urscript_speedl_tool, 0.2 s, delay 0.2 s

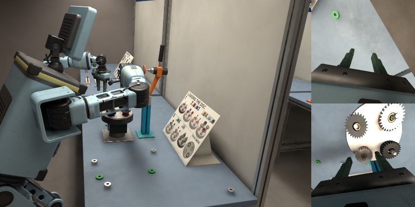R -139 514 1441, 0 100 0, -27 0 96, 69. L -338 530 1786, 0 100 0, -79 0 62, 52. Base. Camera 719, 2 32 95, 100 -6 0

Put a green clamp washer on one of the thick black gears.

speedl(in_tool([-0.036, -0.185, -0.030, 0.00, 0.00, 0.00]), a=5) # right
rq_move(96) # right
speedl(in_tool([0.045, -0.085, 0.034, 0.00, 0.00, 0.24]), a=5) # left
rq_move(123) # left
set_base([0.000, 0.000, 0.00])
